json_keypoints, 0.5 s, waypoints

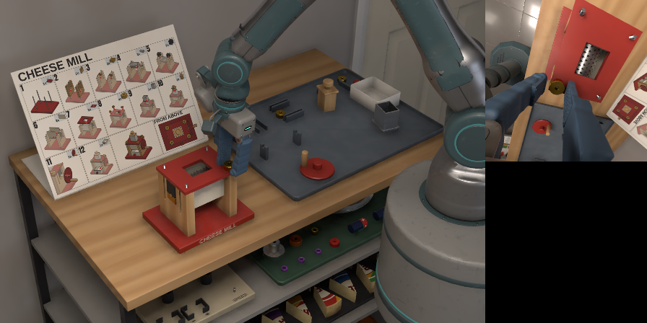R 409 321 154, 10 1 -99, 99 10 10, 34. Base. Camera -759 1073 1165, 67 -46 -59, -56 -83 1
{"arm": {"points": [397.0, 319.2, 273.7, 382.5, 317.8, 151.5, 435.9, 323.3, 157.0]}, "base": [0.0, 0.0, 0.000]}

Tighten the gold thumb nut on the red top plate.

{"arm": {"points": [396.9, 323.5, 272.5, 385.9, 314.6, 150.3, 427.4, 348.6, 156.0]}, "base": [0.1, -0.2, 0.000]}
